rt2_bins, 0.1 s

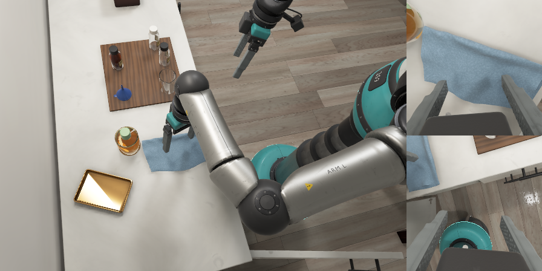R 388 66 183, 11 20 -97, 42 -90 -13, 70. L 421 295 61, 1 13 -99, -40 -91 -13, 71. Camera 283 554 765, 12 -40 -91, -86 -50 11

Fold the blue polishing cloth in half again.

0 128 125 131 124 128 127 27 126 129 127 125 129 119 23
